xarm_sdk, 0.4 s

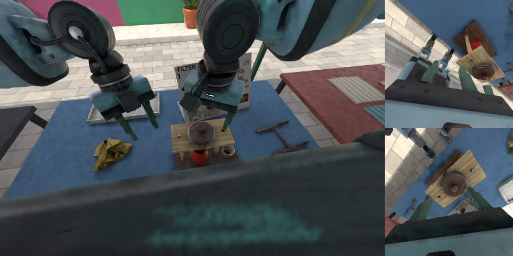R 329 -88 323, 0 0 -100, 49 87 0, 84. L 330 83 316, -30 -16 -94, 50 -87 -1, 50. Base. Camera 126 -12 596, 56 -9 -83, -16 -99 0
right.set_servo_cartesian([328.8, -88.5, 322.5, 179.9, 0.0, 150.9])
right.set_gripper_position(651)
left.set_servo_cartesian([329.8, 82.6, 315.9, -179.1, 19.8, 30.0])
left.set_gripper_position(384)
base.move(0.0, 0.0, 0.0)

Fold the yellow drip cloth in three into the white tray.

right.set_servo_cartesian([328.5, -88.1, 323.0, 180.0, 0.1, 150.9])
left.set_servo_cartesian([329.7, 83.0, 316.0, -179.2, 19.8, 30.0])
base.move(-6.5, 67.4, -0.1)
